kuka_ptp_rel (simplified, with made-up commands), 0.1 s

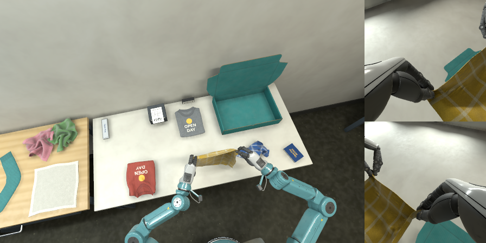R joints 118 54 -66 113 48 -33 50, 663 -123 306, 69 49 -53, 44 30 85, 0, tips 14 39 125, 22 50 126, 3 48 126. L joints 123 48 -71 115 30 -49 67, 674 104 307, 78 -35 -53, -48 22 -85, 0, tips 15 -39 126, 21 -49 125, 4 -48 126. Torso joints 73. Base. Camera 399 162 1344, 43 -3 -90, -18 -98 -5

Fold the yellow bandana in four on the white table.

L: GRIP(0.2)
